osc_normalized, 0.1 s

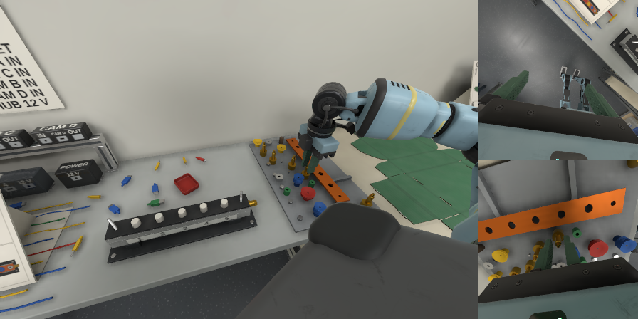R 380 -491 57, 0 0 -100, -91 40 0, 22. L 399 290 291, 0 0 -100, 0 -100 0, 110. Base. Head -40 40. Camera 190 -55 440, 59 -49 -64, -64 -77 0

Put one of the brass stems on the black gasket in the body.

[-0.001, 0.002, -0.017, 0.000, 0.000, 0.000, 0.59, 0.000, 0.000, 0.000, 0.000, 0.000, 0.000, -1.00, 0.000, 0.000, 0.000, 0.000, 0.000]
